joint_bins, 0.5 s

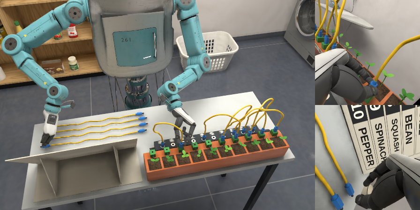R joints 22 71 -50 115 3 -68 50, 428 -460 48, 4 -57 -82, 100 2 3, 12, tips 15 28 125, 15 66 125, 7 44 74. L joints 35 14 -49 93 -26 -74 137, 609 103 116, 74 -39 -54, -45 -89 3, 1, tips 15 -34 124, 16 -57 125, 7 -45 62. Torso joints 332. Base. Camera 1202 -108 987, -68 13 -72, 20 98 -1

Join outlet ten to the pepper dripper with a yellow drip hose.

128 128 128 128 128 128 128 32 128 128 128 128 128 128 128 128 128 127 128 128 125 127 131 130 0 128 128 128 128 128 128 128 128 128 128 128 128 128
